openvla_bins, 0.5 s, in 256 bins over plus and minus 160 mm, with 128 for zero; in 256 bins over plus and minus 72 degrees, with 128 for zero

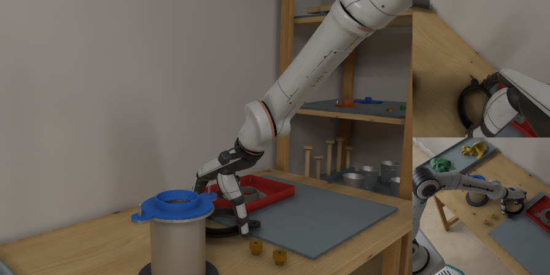R 35 196 986, 7 96 26, -68 -14 72, 127, tips 21 -6 177, 34 142 178, 9 142 178, -14 58 86, -30 57 78. Base. Camera 404, 0 -98 -18

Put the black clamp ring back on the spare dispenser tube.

127 117 125 128 128 128 210 128 128 128 128 128 128 128 128 128 128 129 124 127 129 124 128 128 128
